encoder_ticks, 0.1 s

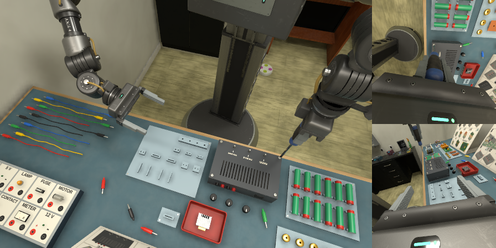R joints 80 40 -121 92 9 40 -114, 512 -85 167, -11 96 -25, 99 12 0, 110. L joints 119 48 -121 134 -71 7 83, 397 317 224, 0 0 -100, 100 3 0, 29. Torso joints 779. Base. Camera 777 200 719, -45 -28 -85, -50 86 -2
2964,2498,674,3090,2156,2506,748,110,3403,2598,667,3575,1242,2131,2997,29,779,0,0,2048

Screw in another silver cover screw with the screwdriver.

2965,2499,673,3091,2156,2505,747,110,3406,2596,664,3574,1244,2133,3298,0,778,0,0,2048
